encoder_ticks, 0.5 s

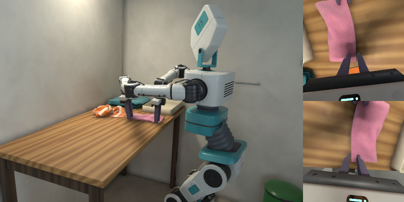R joints 98 4 -100 103 -90 88 85, 373 16 820, 12 -13 -98, 21 -96 15, 25. L joints 85 16 -83 61 -87 87 -123, 566 63 820, -5 -17 -98, -21 96 -16, 27. Torso joints 263. Base. Camera -400 1242 1290, 54 -81 -23, -82 -56 4
3161,2098,914,3215,1022,3047,3012,25,3017,2225,1099,2739,1054,3042,646,27,263,0,0,2048

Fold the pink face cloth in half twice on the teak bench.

3156,2100,908,3215,1016,3042,3012,22,3015,2220,1095,2735,1050,3041,648,22,263,0,0,2048
